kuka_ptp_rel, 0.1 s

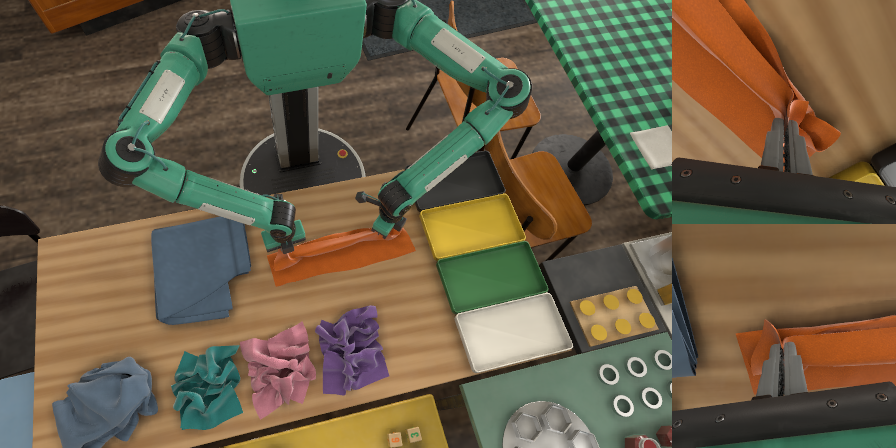R joints 99 32 -124 105 -91 59 -115, 546 -153 47, 0 0 -100, -11 99 0, 3. L joints 94 32 -117 102 -92 65 -69, 560 143 52, 0 0 -100, -66 75 0, 3. Torso joints 646. Base. Camera 1034 -170 1293, -39 13 -91, 25 97 3

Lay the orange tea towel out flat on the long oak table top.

R: PTP_REL {A1 0.05, A2 0.18, A3 -0.14, A4 1.27, A5 -0.75, A6 -0.06, A7 1.84}
R: GRIP(3.4)
L: PTP_REL {A1 0.16, A2 0.54, A3 -0.33, A4 1.58, A5 -0.79, A6 -0.02, A7 -2.42}
L: GRIP(3.6)
